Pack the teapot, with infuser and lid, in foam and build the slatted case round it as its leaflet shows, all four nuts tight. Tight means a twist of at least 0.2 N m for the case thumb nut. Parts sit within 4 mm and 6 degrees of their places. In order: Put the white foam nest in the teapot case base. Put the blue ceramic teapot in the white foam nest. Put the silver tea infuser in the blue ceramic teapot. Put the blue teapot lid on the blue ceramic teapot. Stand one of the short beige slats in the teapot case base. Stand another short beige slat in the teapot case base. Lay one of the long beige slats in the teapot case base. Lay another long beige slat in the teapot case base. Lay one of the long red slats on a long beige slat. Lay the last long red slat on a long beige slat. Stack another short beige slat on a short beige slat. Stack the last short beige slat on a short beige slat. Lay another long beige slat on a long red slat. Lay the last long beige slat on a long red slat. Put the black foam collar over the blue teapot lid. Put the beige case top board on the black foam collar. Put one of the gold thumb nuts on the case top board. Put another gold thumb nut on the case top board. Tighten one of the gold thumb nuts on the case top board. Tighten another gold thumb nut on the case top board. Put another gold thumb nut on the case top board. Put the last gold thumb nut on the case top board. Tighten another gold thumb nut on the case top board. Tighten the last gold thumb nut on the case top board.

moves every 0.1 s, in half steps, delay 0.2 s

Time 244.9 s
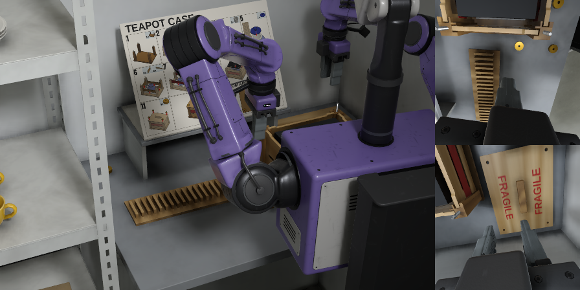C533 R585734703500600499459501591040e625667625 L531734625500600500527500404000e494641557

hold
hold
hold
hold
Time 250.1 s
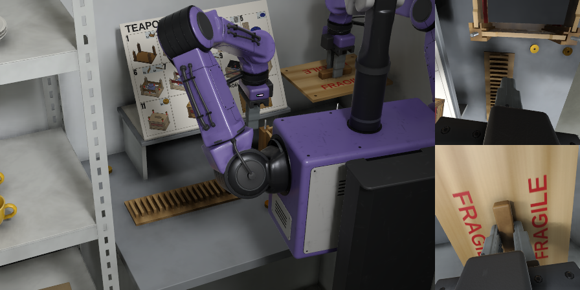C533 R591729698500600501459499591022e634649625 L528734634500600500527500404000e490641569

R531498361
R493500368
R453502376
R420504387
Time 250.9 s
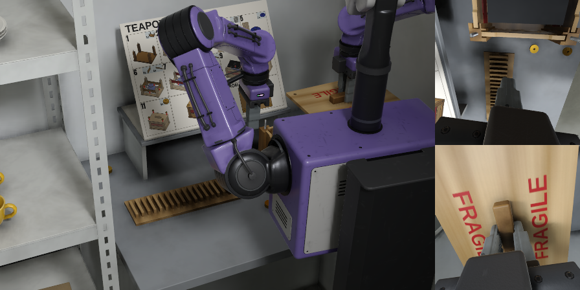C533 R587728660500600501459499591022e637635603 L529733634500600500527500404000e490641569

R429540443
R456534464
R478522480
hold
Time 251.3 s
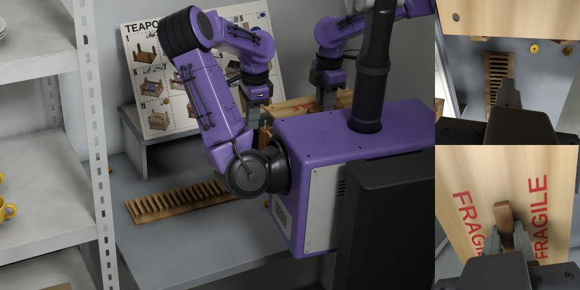C533 R573733649500600500459500591022e628635602 L528733634500600500527500404000e490641569

hold
hold
hold
R497500502
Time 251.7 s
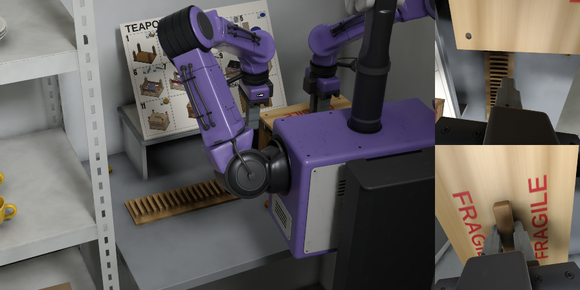C533 R572735647500600500459500591022e628635602 L529733634500600500527500404000e490641569

R495502503
R497504502
R497504499
R499506498
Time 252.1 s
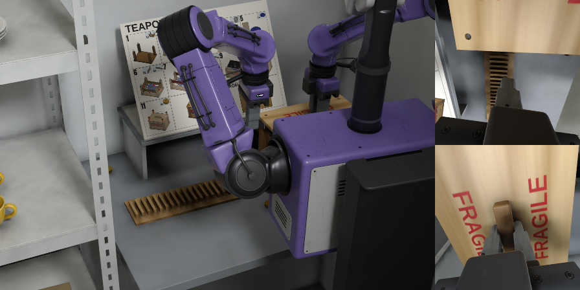C533 R571735647500600500459500591022e627635603 L529733634500600500527500404000e490641569

R499508498
R500510500
R500510500
hold
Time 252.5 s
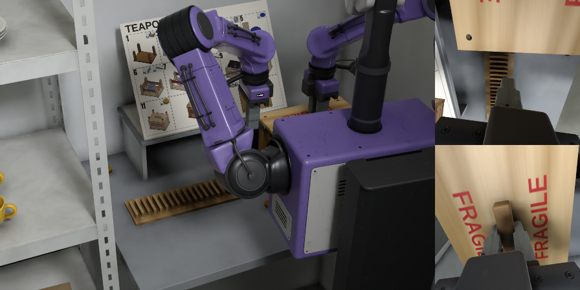C533 R571736647500600500459500591022e626636603 L529733634500600500527500404000e490641569

hold
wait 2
R500512500
R500524500
R500534500
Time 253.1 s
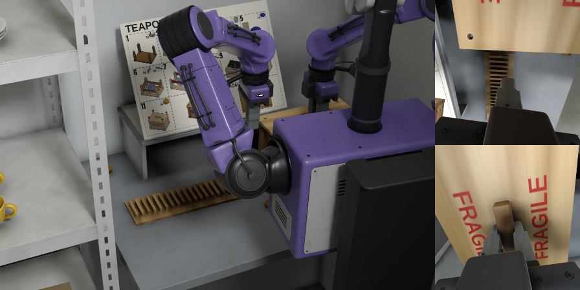C533 R571738647500600500459500591022e626636603 L529733634500600500527500404000e490641569

R502532499
hold
R502510499
hold
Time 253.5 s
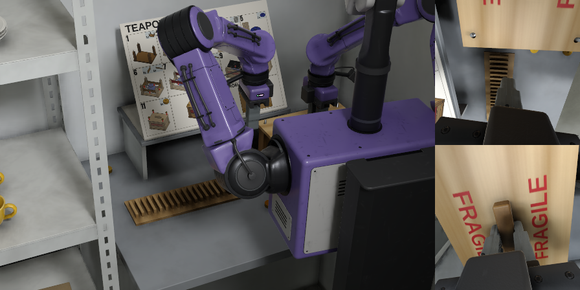C533 R571742647500600500459500591022e624637606 L528734634500600500527500404000e490641569

hold
hold
hold
Le526486493
Le554474488
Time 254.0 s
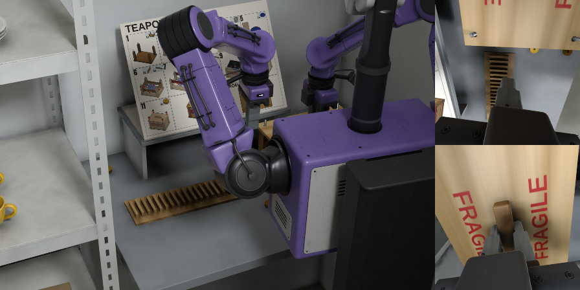C533 R571743647500600500459500591022e624637606 L529733634500600500527500404000e490641569

Le579464483
Le590464482
Le584472483
hold
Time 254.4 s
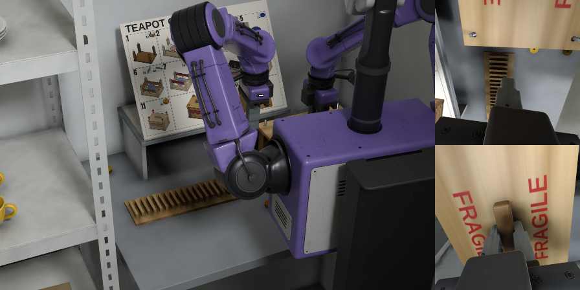C533 R571743647500600500459500591022e624637606 L529734634500600500527500404000e500637567

hold
hold
hold
hold
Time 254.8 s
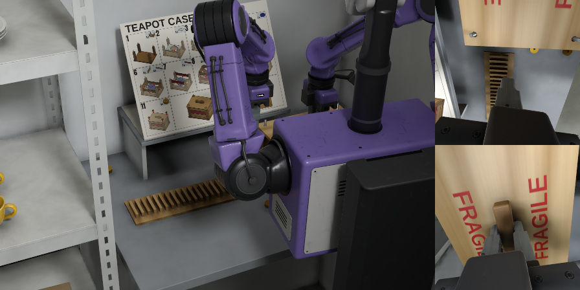C533 R571743647500600500459500591022e624637606 L529733634500600500527500404000e507635566

R500502500500500500522
hold
hold
hold
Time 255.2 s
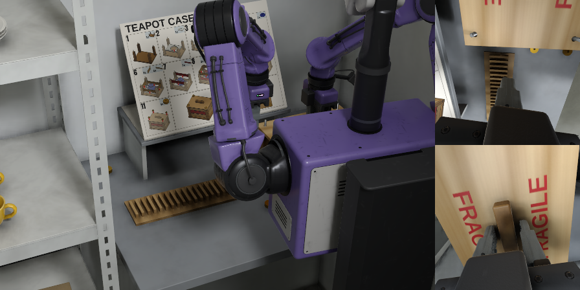C533 R571743647500600500459500591044e624637606 L529733634500600500527500404000e507635566

R496484498 L485506495500496500540
R494456494 L458516489500490500500
R478434483 L422528480500482500500
R451426467 L390538472500476500500
R424440446500500500496e489494483 L370542466500472500500
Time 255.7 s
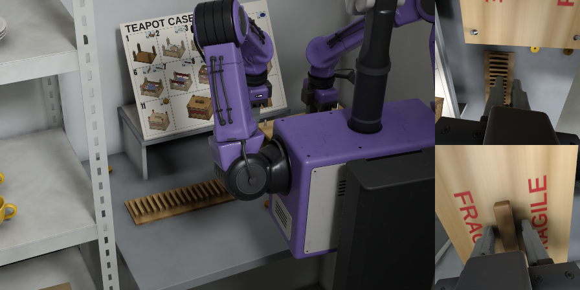C533 R571740647500600500459500591044e625636604 L526735633500600500530500405040e505635565

R402462434e472504496 L361544462500470500500
R392484426e455512504 L359544463500470500500
R390498425e444518512 L359544463498470501500
R394504429e443522514 L360544465499470503500
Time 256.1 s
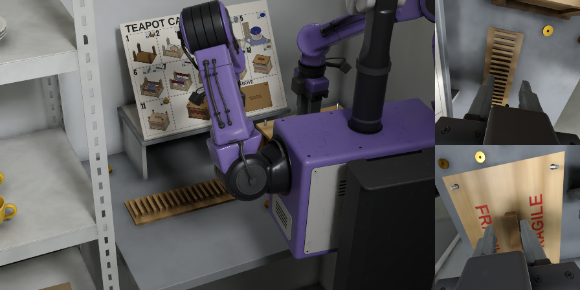C533 R559731639500600500459500591040e622636601 L506741628500600500543500410040e497636561

R410504439e451522519 L359544463499470503500
R434502454e466520517 L358542466501470502500
R461500472 L359542468501470502500
L361540469499470503500
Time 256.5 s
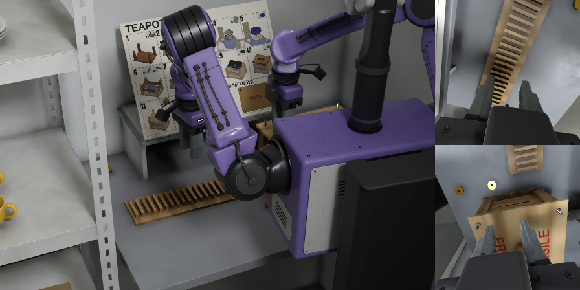C533 R545731630501600500459500591040e615638603 L487747623500600500556500417040e491638560

L361540469499470503500
L362542483498468501500
L365548507500466500500
L377550541500464500500
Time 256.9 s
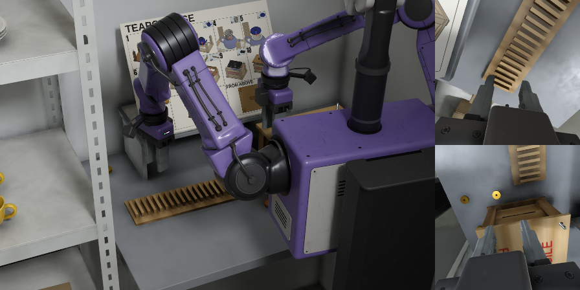C533 R540731626500600500459500591040e613640604 L466753619500600500568500427040e483642559

L398550578499466503500
L418544606499468503500
L434542624500468504500
L441542631502470503500
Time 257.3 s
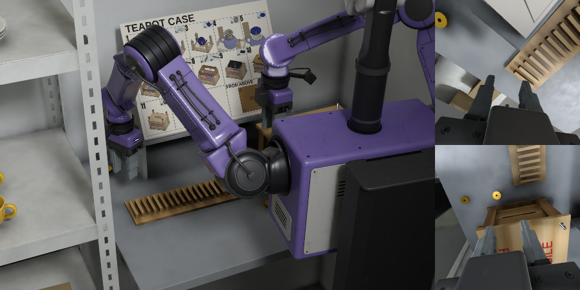C533 R540731626500600500459500591040e613640604 L446761622501600499580499440040e474651566

L442546633504470502500
R500500500 L447548623503472501500
L458548602503476501500
L473540574503484501500
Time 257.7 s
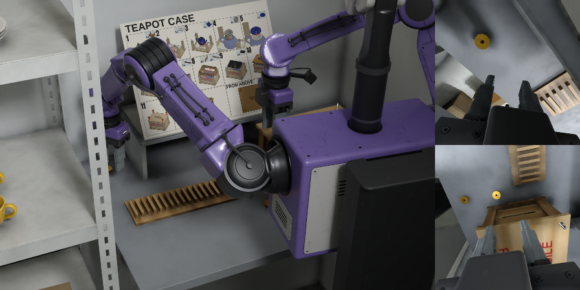C533 R540731626500600500459500591040e613640604 L436767641500600499589500454040e471665582

L487526543
L495512522503496501500
hold
hold
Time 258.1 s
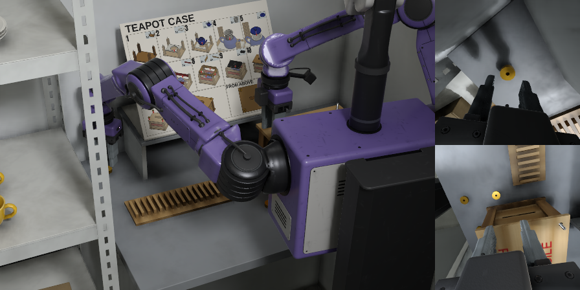C533 R540732626500600500459500591040e613640604 L430774654500600499593500464040e471682592

L501500502
hold
hold
L504518500
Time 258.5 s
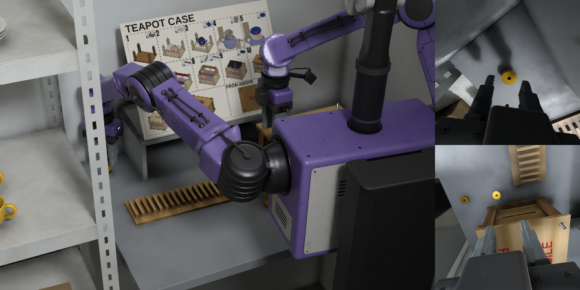C533 R540732626500600500459500591040e613640604 L430775655500600500594500465040e471682592

L507536500
L507546500
L506542501
L501530502
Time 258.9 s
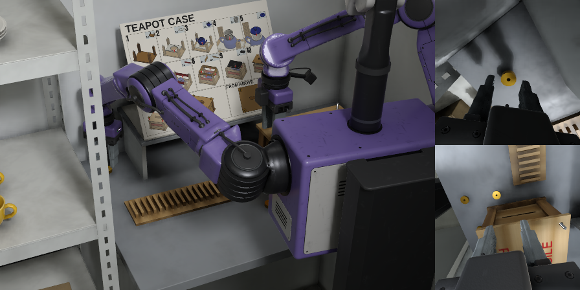C533 R540731626500600500459500591040e613640604 L431778655500600500594500465040e471685593

L501520502
L500510500
hold
hold
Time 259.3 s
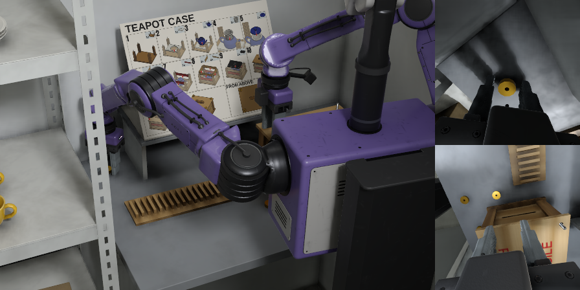C533 R540732626500600500459500591040e613640604 L431782655500600500594500465040e471687594

L500500500500500500460
hold
L502500499
hold
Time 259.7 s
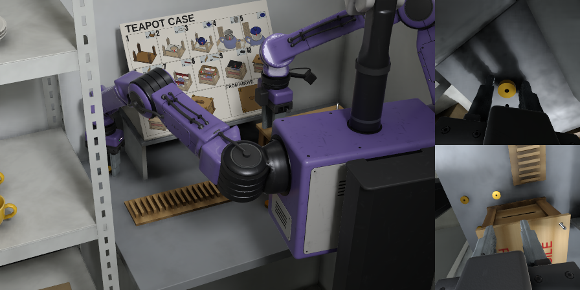C533 R540732626500600500459500591040e613640604 L431783655500600500594500465025e471687594

hold
hold
hold
L502468492
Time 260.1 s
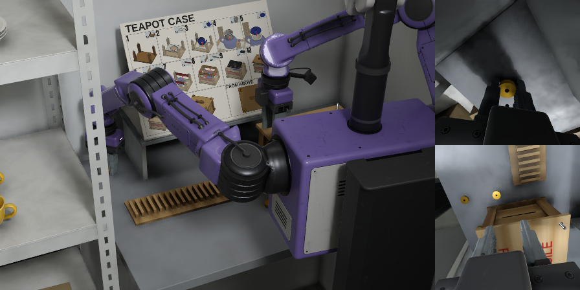C533 R540732626500600500459500591040e613640604 L431783655500600500594500465024e471687594

L506438482
L509426466
L515438453
L514462458
hold
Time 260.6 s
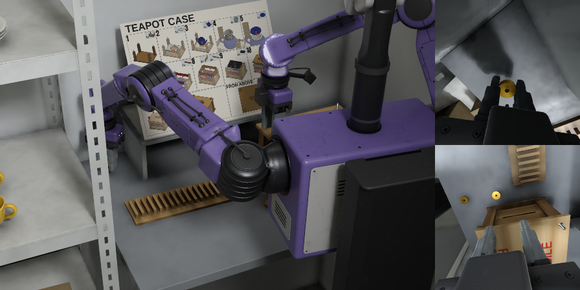C533 R540732626500600500459500591040e613640604 L432775652500600500594501465024e471677590

L504494488
hold
hold
hold
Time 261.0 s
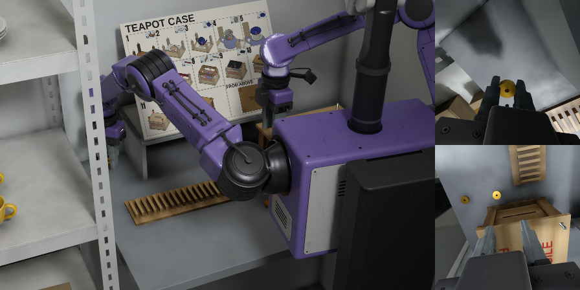C533 R540732626500600500459500591040e613640604 L433772648500600500594500465024e471673587

hold
hold
B496500500
B485500500
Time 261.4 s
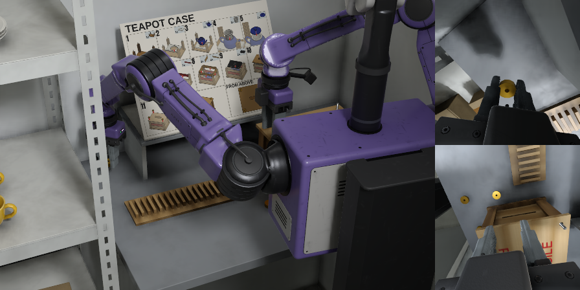C533 R540731626500600500459500591040e613640604 L433772648500600500594500465024e471673587

B469500500
B454500500
B445500501
B441500501
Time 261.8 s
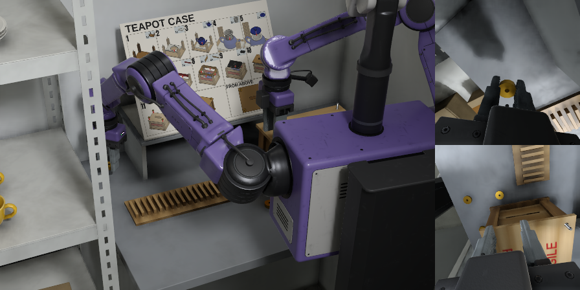C533 R542732620500600499459501591040e616640594 L435773642500600499594499465024e474673577

B442500500
B450500500
B463500500
B480500500
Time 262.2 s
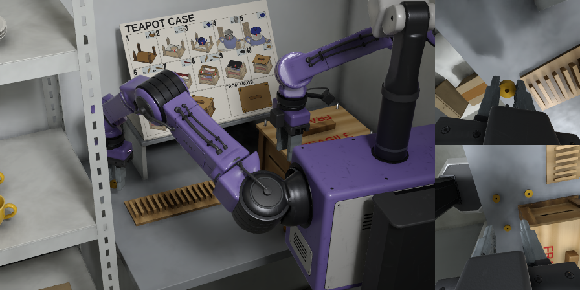C533 R549731596500600500459500591040e622640572 L442772618500600500594500465024e481673555

hold
hold
hold
hold
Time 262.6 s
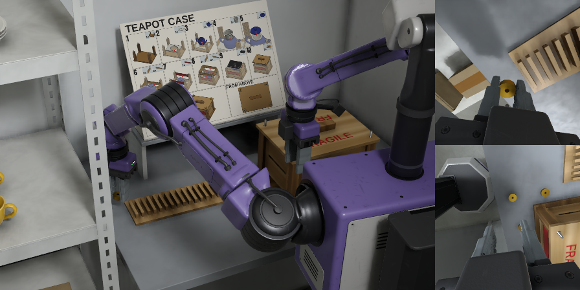C533 R551731589500600500459500591040e624640567 L444771610500600500594500465024e482673550

hold
L501496497
hold
hold
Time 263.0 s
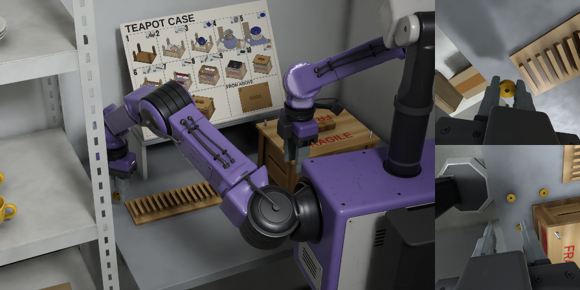C533 R551731589500600500459500591040e624640567 L444772611500600500594500465024e482673551

hold
hold
R502504499500498500500
R499528503500486500500
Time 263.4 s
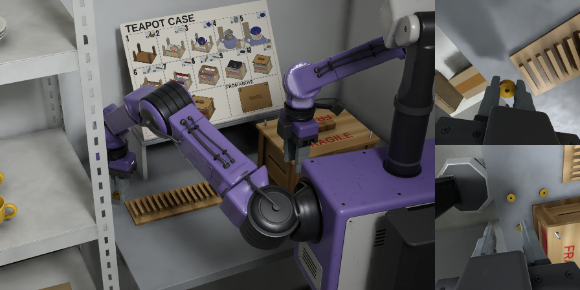C533 R551732590500600500459500591040e624640567 L444772611500600500594500465024e482673551

R498560508500474500500
R497588511500460500500
R499602513500452500500
R500608512500448500500
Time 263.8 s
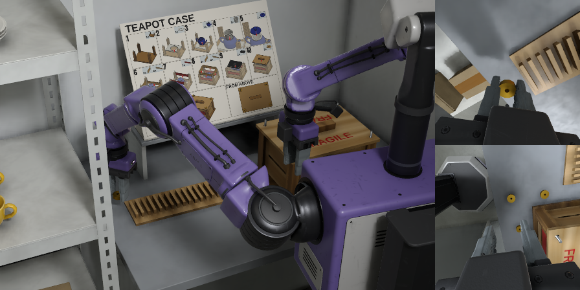C533 R551736590500600500452500588040e621642571 L444772611500600500594500465024e482673551

R499612513500448500500
R500624512500452500500
R499630510501458502500
R501624509501468502500
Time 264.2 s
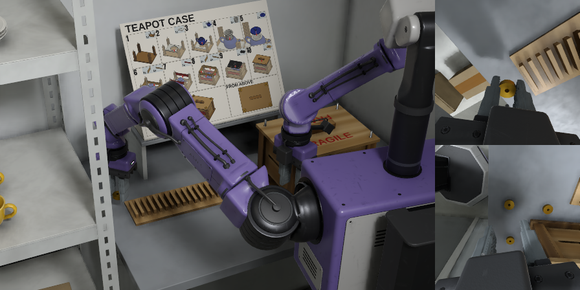C533 R550753592501600500430501572040e616650579 L444772611500600500594500465024e482673551

R499604506501480502500e464558532
R499570503e477542524
R499538503501496502500
R500514500
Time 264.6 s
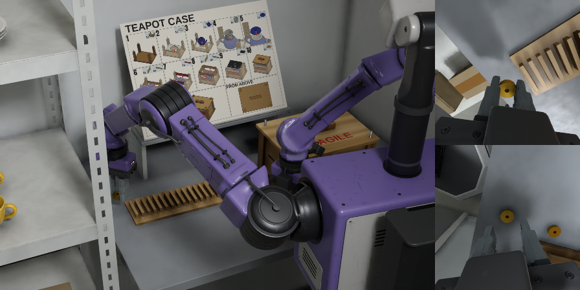C533 R550772593501600500419501559040e610660584 L444772611500600500594500465024e482673551

hold
hold
hold
hold
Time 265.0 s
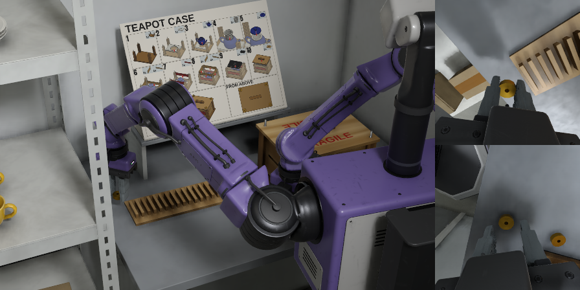C533 R550775593500600500418500558040e610661585 L444772611500600500594500465024e482673551

R501518497e495514508
R501536494e493526516
R501546494e492536521
R501542497e492534521
R500530500e497528518
